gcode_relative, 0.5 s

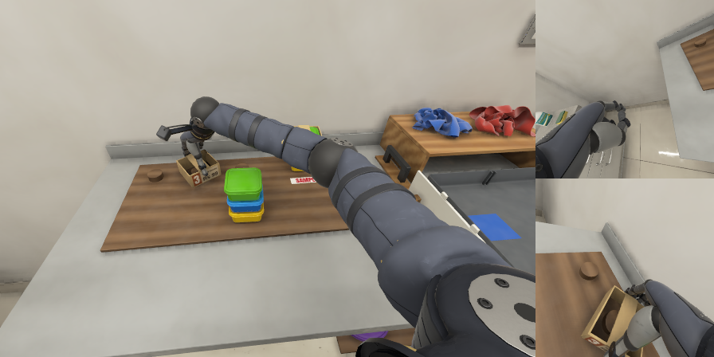R 748 -213 54, 0 0 -100, 100 7 0, 96, tips 15 -12 123, 21 102 126, 4 98 125, -12 98 121, -28 96 107. L 529 333 216, -3 0 -100, -100 -2 3, 0, tips 33 -78 95, 28 -110 122, 5 -40 64, -10 -37 59, -22 -38 55. Base. Head -34 40. Camera 120 -48 504, 63 -43 -64, -56 -83 0

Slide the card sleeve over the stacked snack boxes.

T1 G91 G1 X-18.8 Y-9.1 Z62.0 A0.0 B0.0 C-3.4 S81.6
T1 M100 (ring) -0.2 -1.4 0.7
